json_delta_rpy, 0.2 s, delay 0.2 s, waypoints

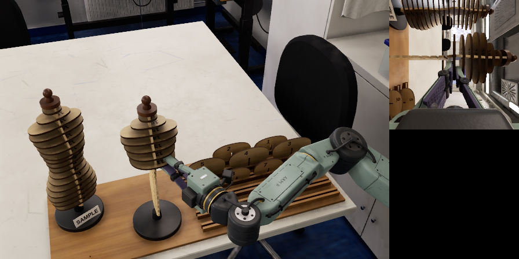R 204 723 270, 58 82 0, 0 -1 100, 4. Base. Camera -487 493 950, 76 18 -62, 23 -97 0

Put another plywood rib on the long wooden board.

{"arm": {"position": {"x": -61.3, "y": -38.7, "z": -0.2}, "rotation": {"roll": -0.1, "pitch": -0.1, "yaw": -0.1}, "grip": 0.00}, "base": {"forward": -0.2, "left": 0.1, "turn_left": 0.0}}
